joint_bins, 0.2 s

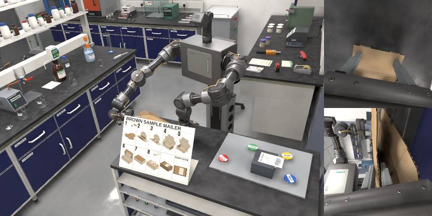R joints 70 16 -119 27 -24 103 106, 561 -154 935, -49 86 -13, 28 1 -96, 15. L joints 91 24 -112 105 -69 -5 80, 483 177 905, 0 0 -100, 100 1 0, 80. Torso joints 798. Base. Camera 1415 1117 1995, -53 -65 -54, -73 68 -9

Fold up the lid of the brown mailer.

127 127 127 125 131 131 129 25 128 128 128 128 128 128 128 186 128 128 128 128
